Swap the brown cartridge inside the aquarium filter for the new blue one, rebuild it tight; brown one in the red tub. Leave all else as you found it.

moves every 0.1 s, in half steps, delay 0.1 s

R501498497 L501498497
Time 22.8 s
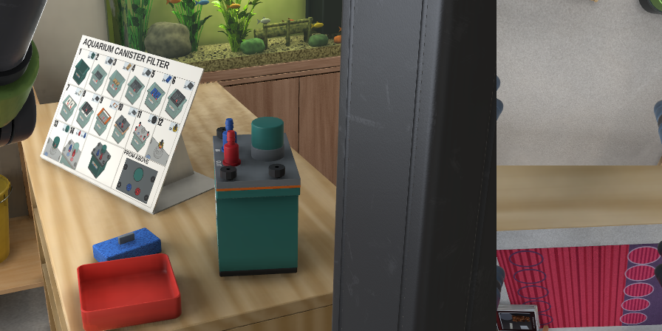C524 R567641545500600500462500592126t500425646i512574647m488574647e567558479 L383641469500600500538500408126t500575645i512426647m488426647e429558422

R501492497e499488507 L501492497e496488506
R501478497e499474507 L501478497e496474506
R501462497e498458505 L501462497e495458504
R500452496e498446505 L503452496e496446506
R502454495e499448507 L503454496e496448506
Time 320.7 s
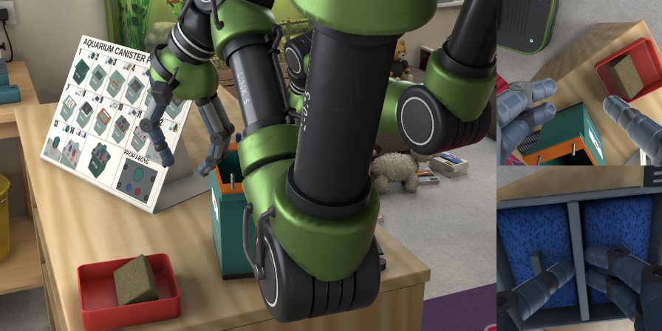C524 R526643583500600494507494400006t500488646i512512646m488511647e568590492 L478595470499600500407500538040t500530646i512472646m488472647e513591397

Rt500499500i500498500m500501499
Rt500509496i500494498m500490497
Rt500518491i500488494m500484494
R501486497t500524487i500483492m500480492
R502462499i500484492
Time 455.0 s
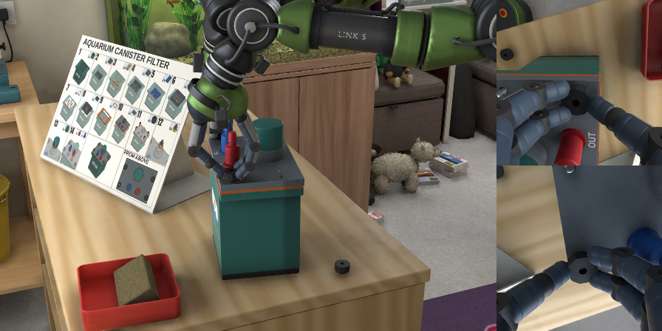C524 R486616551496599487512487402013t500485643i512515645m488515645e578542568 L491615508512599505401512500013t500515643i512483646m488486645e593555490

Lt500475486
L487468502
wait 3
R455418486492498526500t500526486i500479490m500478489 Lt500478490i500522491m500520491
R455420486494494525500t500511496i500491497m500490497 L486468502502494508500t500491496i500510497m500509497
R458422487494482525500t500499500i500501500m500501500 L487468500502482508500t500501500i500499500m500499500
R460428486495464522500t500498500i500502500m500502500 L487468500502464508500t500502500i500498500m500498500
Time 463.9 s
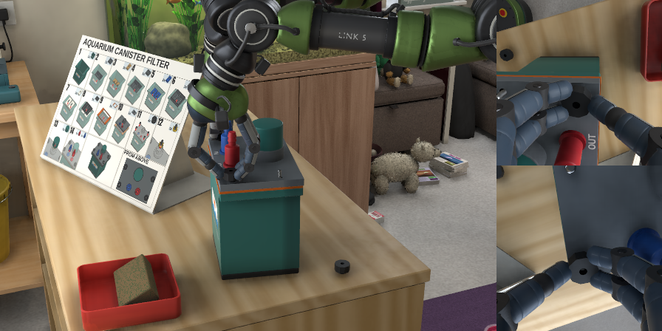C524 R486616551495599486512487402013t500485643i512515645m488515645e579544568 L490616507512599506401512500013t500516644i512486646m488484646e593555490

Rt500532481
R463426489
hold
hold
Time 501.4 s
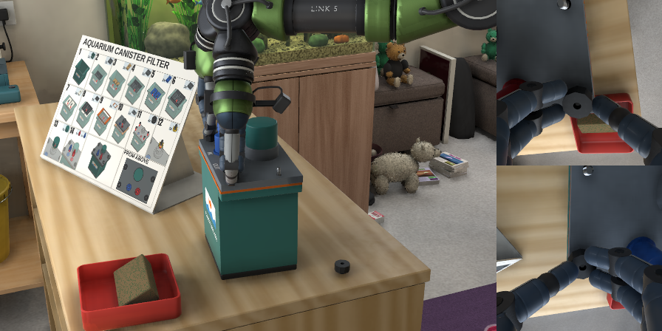C524 R482614552497599486536488408007t500490642i512513645m488515646e578543569 L491616507496599512497512401020t500519644i512482646m488481645e583544497

L469444508502540519500m500504501
L470450508502562517500t500487495i500510496m500509497
L473454504501578515500t500471486i500521490m500520491
L478462504500590513500t500466480i500526486m500524487
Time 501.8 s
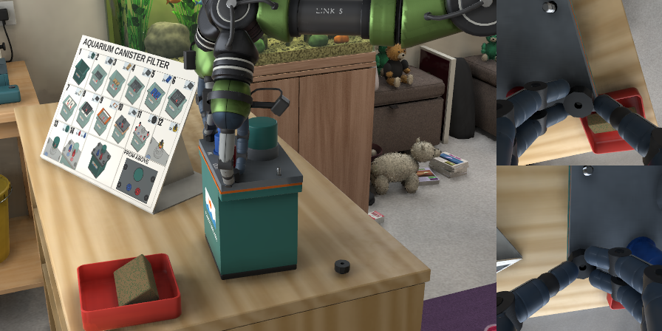C524 R482614552497599486536488408007t500490642i512513645m488515646e578543569 L491616508499599513474512404017t500519645i512484647m488485646e587548496

L479464503501596511500t500472484i500523488m500519490
L483466506500598509500t500474487i500524489m500519491
L486470507500598509500t500476489m500518492
L487472506500600509500t500475488i500527487m500519491
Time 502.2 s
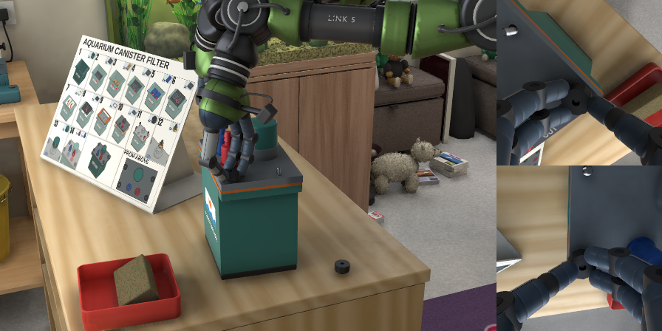C524 R482614552498599486536488408007t500490642i512513645m488515646e578543569 L490616508505599512430512430013t500515643i512483647m488487645e591552494

Rt500512495i500489496m500486495 L489472505500596509500
R466428490493500523500 L487466504503484510500
Lt500476488m500517492
hold
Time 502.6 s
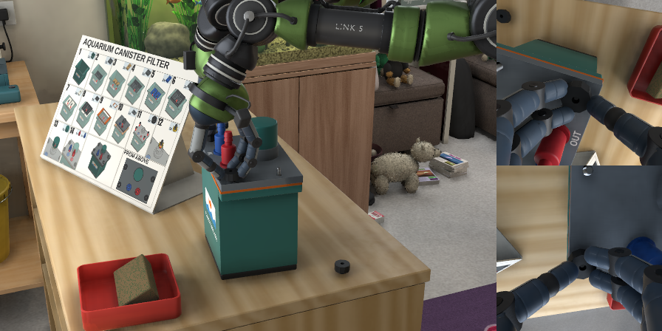C524 R482614552497599486536488407007t500490642i512513645m488515646e579544569 L490616508509599511411513456011t500515643i512482647m488490645e592553493

Lm500514493
Li500529486
R471430490 Lt500477489i500525489m500513494
hold
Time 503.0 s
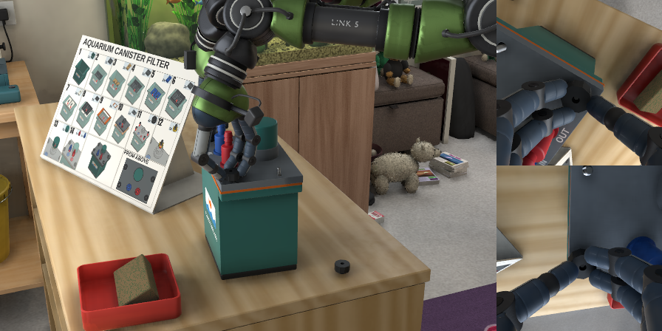C524 R482614552497599486536488407007t500490642i512513645m488515646e579544569 L490616508507599512421513440012t500515643i512482647m488490645e591553493

hold
hold
R467428491494498520500t500511496i500490496m500487495 L487464502
R464428491493492519500t500506498i500494498m500492497 Lt500480491i500524489m500511495
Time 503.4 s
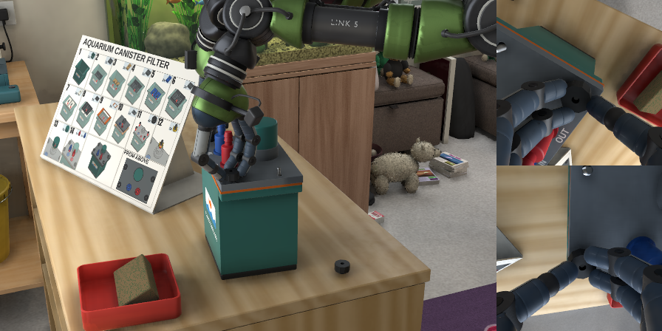C524 R482614552496599486536488407007t500490642i512513645m488515646e580545569 L490616508507599512421513440012t500515643i512482647m488490645e591553493

R467432491495480518500t500494501i500504500m500501499 Lt500481492i500523490m500510495
R467436491497462517500t500485503i500511501m500509500 Lt500482493m500509496
R466442490499428516500t500483504i500513502m500510501 Lt500483493i500524489
R461446488501396515500t500481504i500511501m500511501 Li500525488m500509496
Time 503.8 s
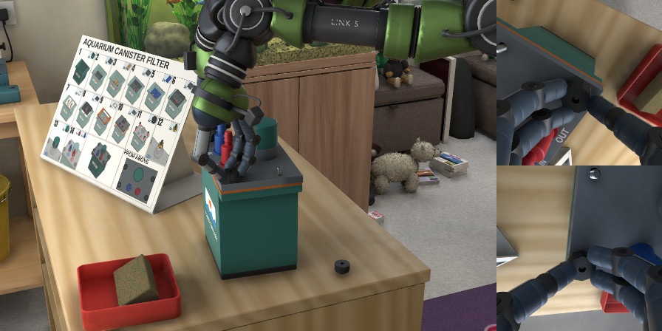C524 R483614552500599486546488412016t500485642i512518646m488518645e580545569 L490616508507599512421513440013t500515644i512482647m488489645e591553493

R457442485500372518500t500489502i500505500m500508501 Lt500483493i500524489m500508496
R461440488501368520500t500497500i500501500m500502500 Lt500484494i500523490m500508497
R467442491501402520500t500502500m500499500 Li500522491m500507497
R470442492499444521500 Li500523490
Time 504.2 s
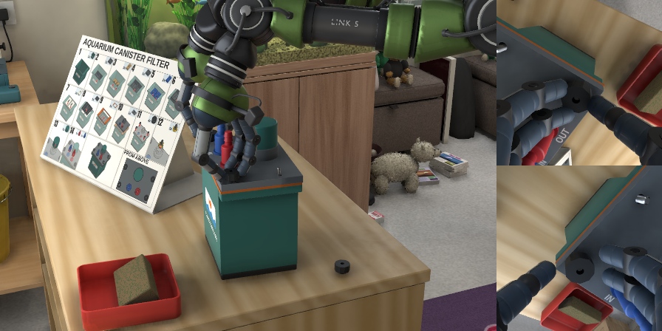C524 R481615551510599490593487465037t500472646i512525647m488527646e582548573 L490616508507599512421513440013t500516644i512482647m488489645e591553493

hold
L487464502
R472442492495498518500
R472440492
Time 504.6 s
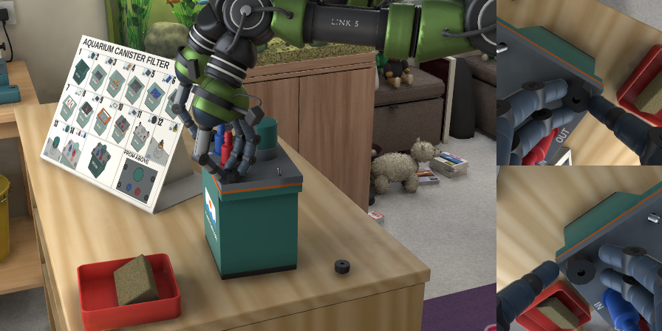C524 R481616551510599492596488474034t500474645i512525647m488525646e583549573 L490616508507599512421512440013t500516644i512482647m488489645e591553493

hold
hold
R471436490t500505500i500495500m500492500
Rm500490500
R468434489495502518500t500505500i500495500m500495500
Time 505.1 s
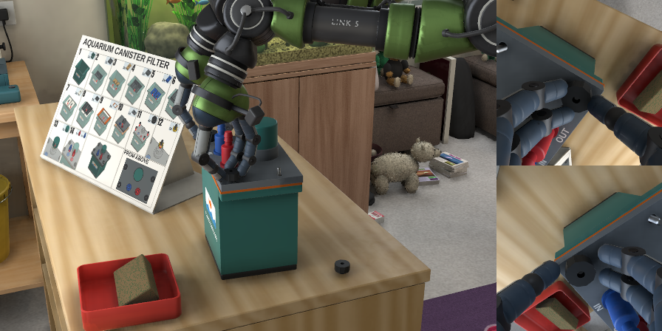C524 R482616551511599492596488474027t500477645i512522647m488520647e583549573 L490616508507599512421512440013t500516644i512482647m488489645e591553493

Rt500505500i500495500m500495500
R469436491495504518500t500505500i500495500m500501500 Lt500485493i500516494m500508496
R470438492495506518500t500501500i500499500m500499500 L486466502t500489496i500515495m500503499
R470438492495512518500t500509496i500493497m500492497 Lt500492497i500512496m500501500
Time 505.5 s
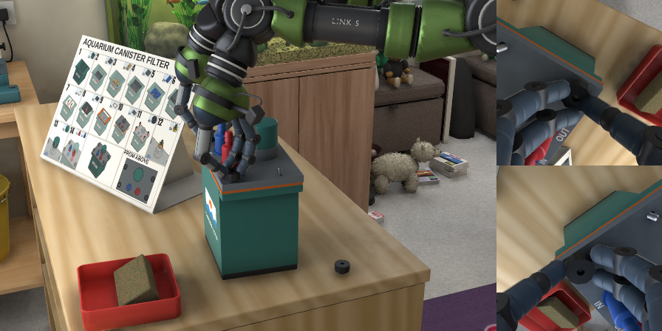C524 R481616551510599491595488473020t500481646i512517647m488519647e582549573 L490615508507599512421513440005t500511642i512484647m488494643e591553493

R470438492495518518500t500516492i500488495m500484494 Lt500494498i500512496m500499500
R470436492495528518500t500513495i500491497m500488496 Lt500495499i500511497m500498501
R470434492495536518500t500514494i500492497m500486495 Lt500497499i500510497m500497501
R470432492493544517500t500517493i500489496m500483494 L486466502502500513500i500510497
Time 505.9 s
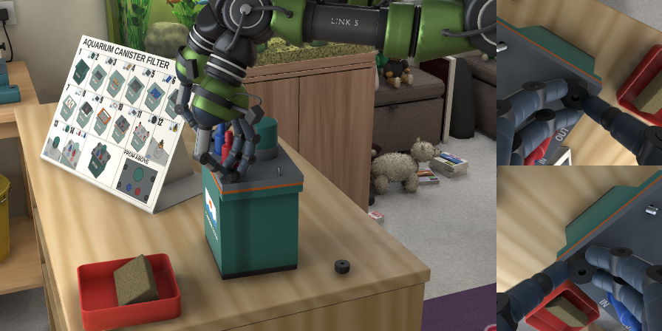C524 R481616551509599490592488463015t500484644i512514645m488517646e582549573 L490615508507599512421513440007t500512643i512482647m488493643e591552493

R470432492493546519500t500520490i500487494m500480492 Lt500497499i500510497m500496502
R469430491493548519500t500523489i500485494m500478491 Lt500497499i500510497
R466428490493546519500t500525487i500484493m500477490 Lt500496499
R472438492495492518500t500526486i500484493m500475489 L486464502t500494498i500512496m500497501
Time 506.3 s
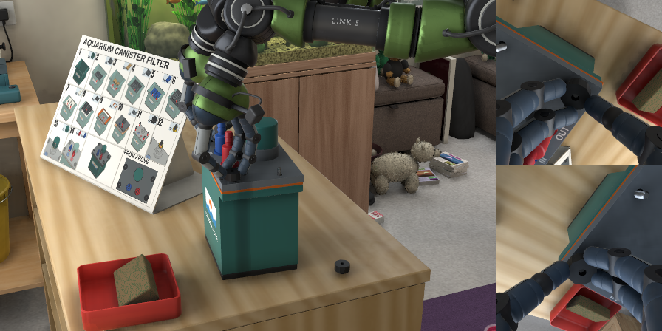C524 R482616551506599488579488440013t500484644i512511644m488517646e581547571 L490615508506599512421512440010t500514644i512480648m488492644e591553493

hold
R468436489m500474488
Ri500487494 Lt500494498
hold
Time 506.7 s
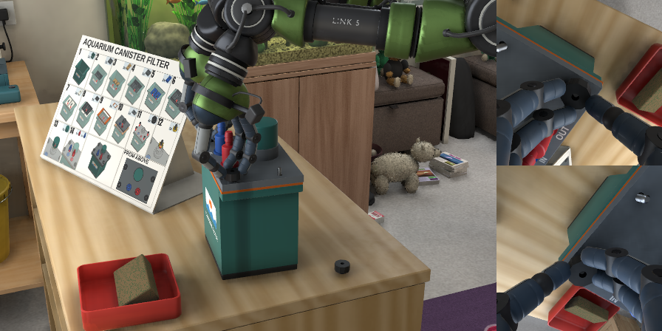C524 R482616552507599488584487447012t500484643i512510644m488517647e582548572 L490615508506599512421512440011t500514644i512480648m488491644e591553493

Rt500517492i500491496m500482493 Lt500496499i500508498m500499501
Rt500504499i500498499m500496499 Lt500499500i500502500m500500501
Rt500499500i500501500m500501500 Lt500501500i500499500m500499500
Rt500498500i500502500m500502500 Lt500502500i500498500m500497500
Rt500497500i500503500m500504500 Lt500504500i500497499m500496500
Rt500495500i500508501m500506500 Lt500506500i500495499m500492501
Rt500492501i500513502m500507500 Lt500510501i500494499m500485502
